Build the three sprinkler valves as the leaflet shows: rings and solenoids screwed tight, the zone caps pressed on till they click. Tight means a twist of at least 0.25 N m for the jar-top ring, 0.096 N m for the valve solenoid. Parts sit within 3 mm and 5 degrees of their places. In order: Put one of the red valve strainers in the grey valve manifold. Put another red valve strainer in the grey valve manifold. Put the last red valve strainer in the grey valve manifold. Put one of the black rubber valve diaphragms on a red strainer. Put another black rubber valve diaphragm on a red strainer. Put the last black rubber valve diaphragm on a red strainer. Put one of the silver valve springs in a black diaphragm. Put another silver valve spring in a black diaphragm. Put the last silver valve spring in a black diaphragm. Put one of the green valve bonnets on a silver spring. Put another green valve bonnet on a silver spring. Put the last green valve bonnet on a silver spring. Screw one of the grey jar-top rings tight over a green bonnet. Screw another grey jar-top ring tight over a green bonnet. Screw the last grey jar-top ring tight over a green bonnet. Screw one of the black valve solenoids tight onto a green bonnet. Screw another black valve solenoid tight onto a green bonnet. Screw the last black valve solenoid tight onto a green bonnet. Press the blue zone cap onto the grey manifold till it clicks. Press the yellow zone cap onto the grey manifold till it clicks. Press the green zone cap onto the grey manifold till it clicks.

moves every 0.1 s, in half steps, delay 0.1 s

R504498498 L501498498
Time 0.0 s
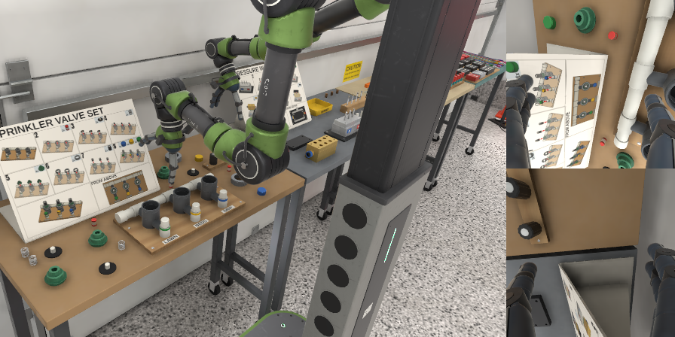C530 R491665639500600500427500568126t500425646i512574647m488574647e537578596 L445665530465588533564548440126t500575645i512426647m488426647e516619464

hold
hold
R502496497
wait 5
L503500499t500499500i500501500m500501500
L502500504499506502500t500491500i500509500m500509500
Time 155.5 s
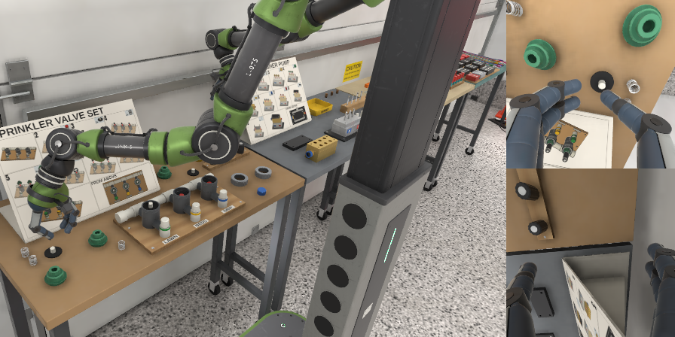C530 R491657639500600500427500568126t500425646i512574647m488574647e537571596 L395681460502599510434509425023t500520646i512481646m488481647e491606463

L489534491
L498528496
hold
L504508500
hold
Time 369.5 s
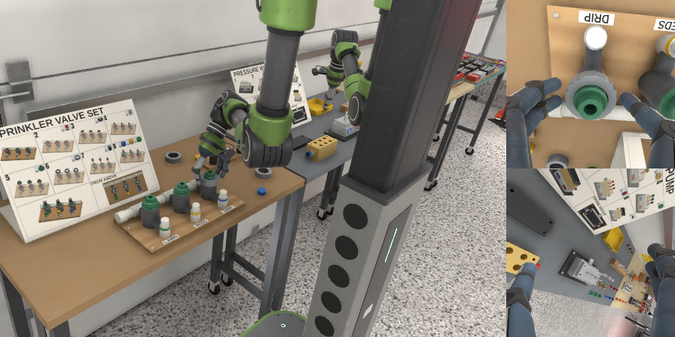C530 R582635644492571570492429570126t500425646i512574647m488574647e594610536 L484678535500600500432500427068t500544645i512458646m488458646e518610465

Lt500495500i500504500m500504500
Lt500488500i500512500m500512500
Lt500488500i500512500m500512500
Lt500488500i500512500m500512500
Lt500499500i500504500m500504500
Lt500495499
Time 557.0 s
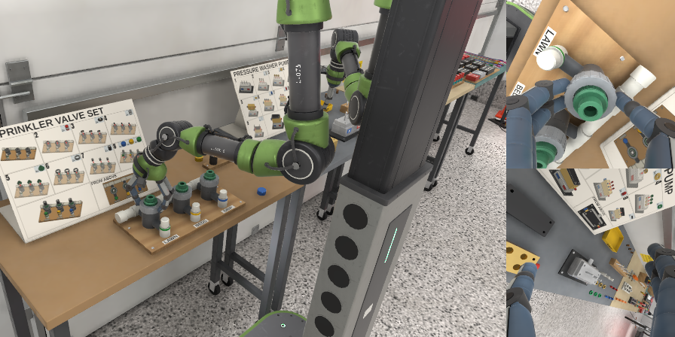C530 R582634644492571570492429570126t500425646i512574647m488574647e594610536 L446679494500600500402500520050t500535645i512468646m488468647e539607451

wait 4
Lt500489499i500507499m500508499
Lt500496500i500502500m500503500
Lt500501500i500499500m500499500
Lt500502500i500498500m500498500
L503502499t500503500i500497500m500496500
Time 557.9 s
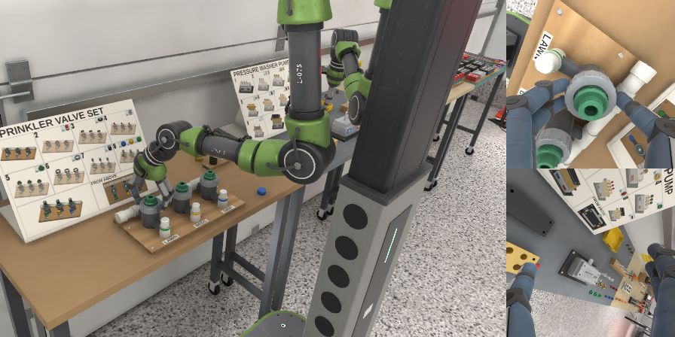C530 R582634644492571570492429570126t500425646i512574647m488574647e594610536 L446678494500600500403500526053t500537645i512467647m488467647e539607451

Lt500503500i500496500m500495500
Lt500507500i500492500m500492500
Lt500505500
Lt500503500i500495500
hold
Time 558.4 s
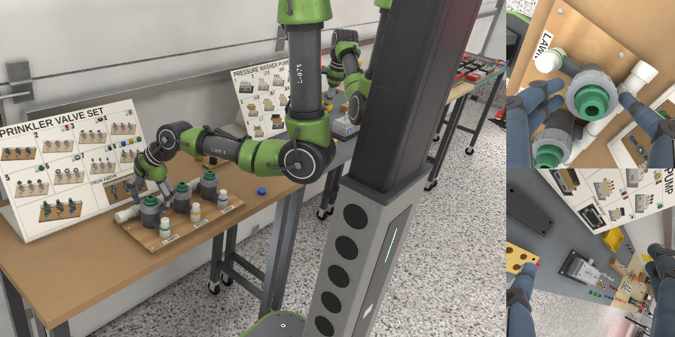C530 R582634644492571570492429570126t500425646i512574647m488574647e594610536 L447679494500600500403500526066t500543645i512460647m488460647e539607451

L501498498500498500500
L501498498500484500500i500499500
L501498498500466500500
L501500498500438500500
L503500499500416500500
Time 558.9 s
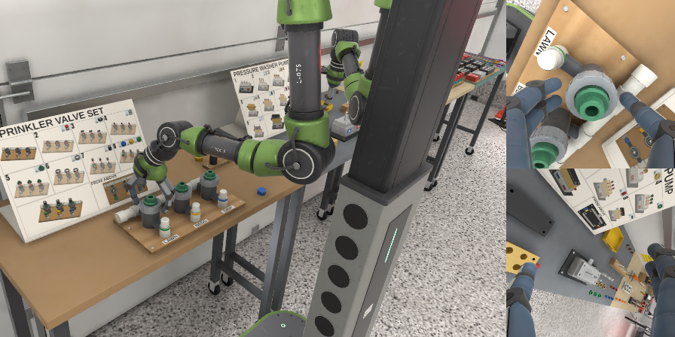C530 R582634644492571570492429570126t500425646i512574647m488574647e594610536 L447679494500600500401500515069t500544645i512458647m488458647e539607451

L500498500500394500500
L497498501499380502500
L497496501499370502500
L498496499499366502500
L498496499499370502500
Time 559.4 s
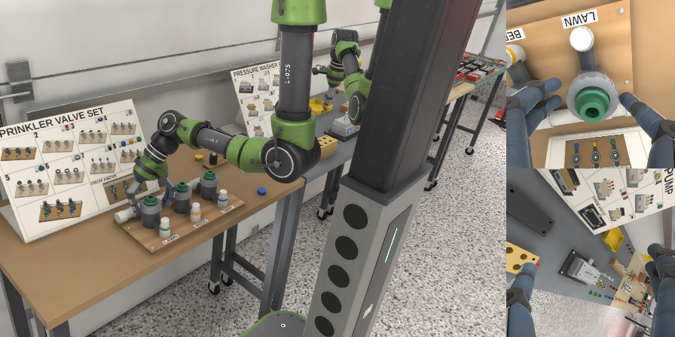C530 R582634644492571570492429570126t500425646i512574647m488574647e594610536 L447679494500600501419501441069t500544645i512458647m488458647e531609453

L498498499497376501500
L500498500498396499500
L501498498498416499500
L502498497499440497500
L502498497499458497500
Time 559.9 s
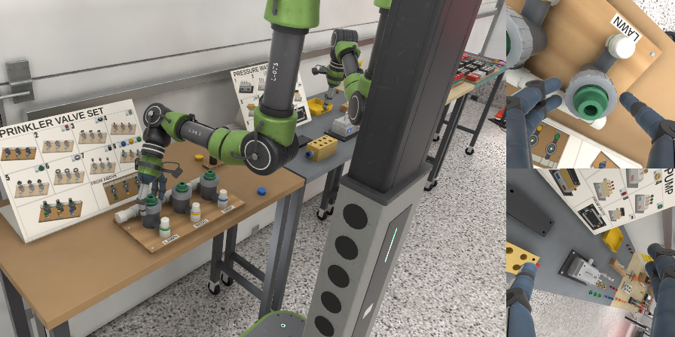C530 R582634644492571570492429570126t500425646i512574647m488574647e594610536 L446679494499600500482500402069t500544645i512458647m488458647e520610461

L501498498
L503500499500488500500
L503500499500496500500
hold
hold
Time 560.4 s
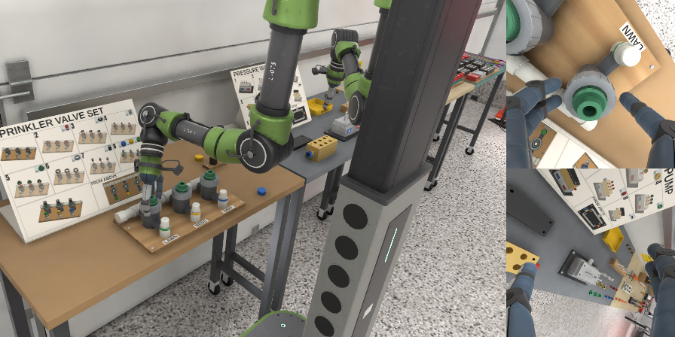C530 R582634644492571570492429570126t500425646i512574647m488574647e594610536 L447678494500600500496500400069t500544645i512458647m488458647e517610463

Lt500496500i500504500m500504500
Lt500488500i500512500m500512500
Lt500488500i500512500m500512500
Lt500488500i500512500m500512500
Lt500501500i500508500m500500499
Lt500495499i500503499m500504499
Lt500489498i500506498m500508498
Lt500485497i500509498m500512498
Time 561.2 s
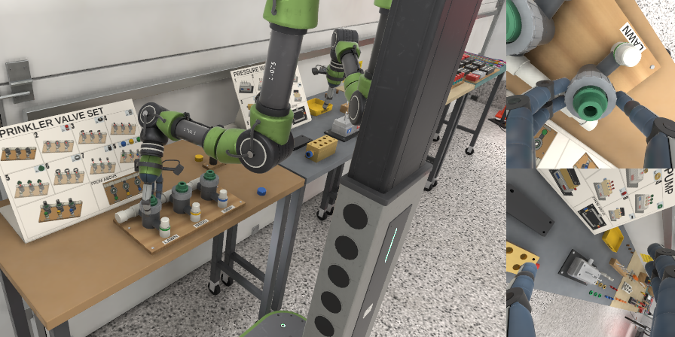C530 R582634644492571570492429570126t500425646i512574647m488574647e594610536 L447678494500600500496500400051t500535646i512468647m488466647e517610463

Li500509498
L500498500500508500500t500486497i500510498m500512498
L500498500500516500500
L500498500500528500500
L500498500500538500500
L500498500500546500500
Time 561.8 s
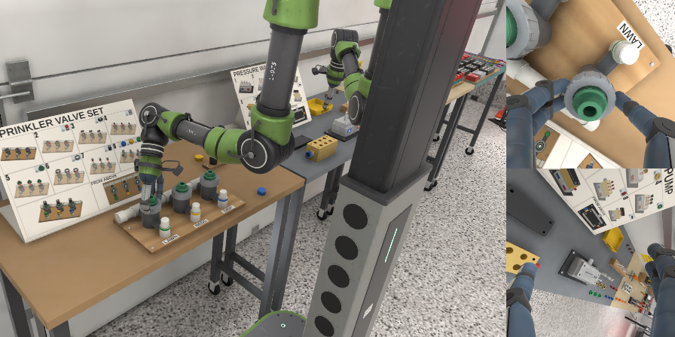C530 R582634644492571570492429570126t500425646i512574647m488574647e594610536 L447679494500600500487500401049t500534645i512468647m488467647e519610462

L500498500500548500500
L500498500502548501500
L500500500502550501500
L501500498501550503500
L501500498499550502500
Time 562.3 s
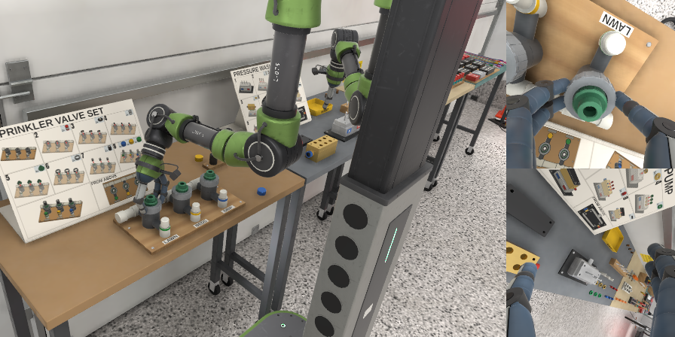C530 R582634644492571570492429570126t500425646i512574647m488574647e594610536 L447679494500600500458500409049t500534645i512468647m488467647e522610459

L501500498500548500500
L500498500500548500500
L500500500502548501500
L502500501502548501500
L502498501502548501500
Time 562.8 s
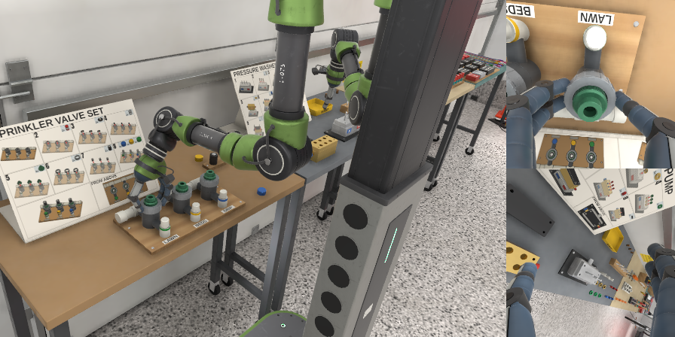C530 R582634644492571570492429570126t500425646i512574647m488574647e594610536 L447679494500600500429500429049t500534645i512468647m488467647e527609456

L500498500500550500500
L500498500500550500500
L502498501500548500500
L502498501502548501500
L502498501502548501500
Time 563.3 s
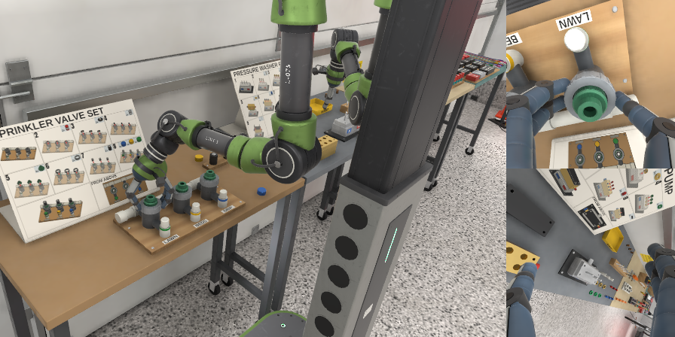C530 R582634644492571570492429570126t500425646i512574647m488574647e594610536 L446679494500600500409500458049t500534645i512468647m488467647e532608453

L502500501502548501500
L502500501502548501500
L503500502500550500500
L503500502500550500500
L503500502500548500500
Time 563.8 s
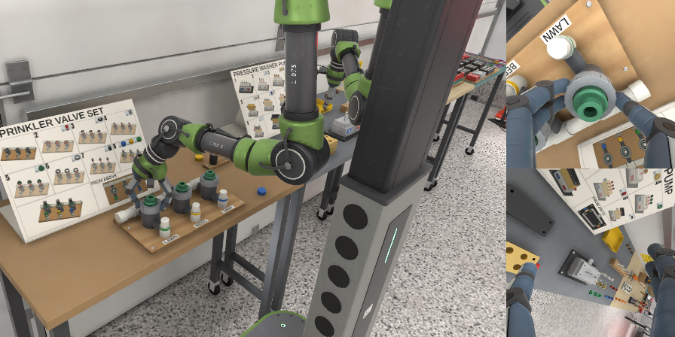C530 R582634644492571570492429570126t500425646i512574647m488574647e594610536 L446679494500600500400500491049t500534645i512469647m488467647e536608451

L504500500502546501500
L504500500502540501500
L503500502503532499500
L503500502501520498500
hold
